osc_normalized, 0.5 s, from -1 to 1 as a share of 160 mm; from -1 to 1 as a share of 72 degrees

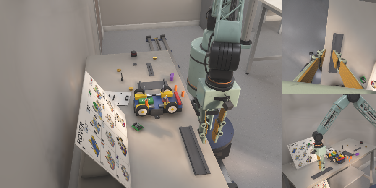R 778 -279 99, 0 0 -100, 0 -100 0, 33. Base. Camera 1449 -586 798, -81 6 -58, 9 100 -3

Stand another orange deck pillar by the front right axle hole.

[0.000, 0.000, 0.000, 0.000, 0.000, 0.000, 0.63, -0.492, -0.006, 0.000]
